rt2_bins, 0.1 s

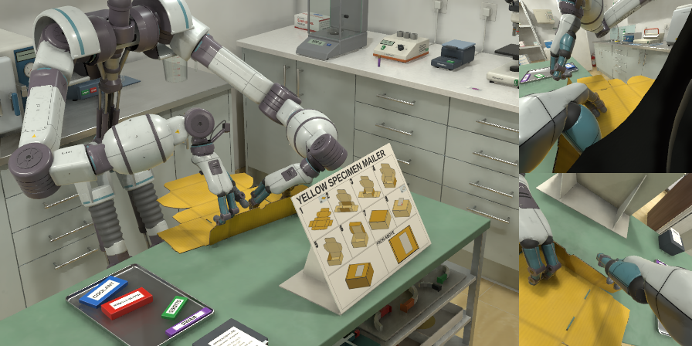R 619 -147 967, -35 2 -94, 92 -19 -34, 0, tips 83 118 99, 33 101 130, 6 105 137. L 639 65 906, -46 5 -88, 24 97 -7, 85, tips 23 -5 154, 30 -111 155, 7 -110 154. Base. Camera 1962 -1328 1905, -63 65 -42, 72 69 -2

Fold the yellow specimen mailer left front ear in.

0 133 127 129 128 128 128 255 128 128 128 128 128 128 128 128 128 128 128 128 128 128 128 73 127 128 128 128 128 128 128 128 128 128 128 128
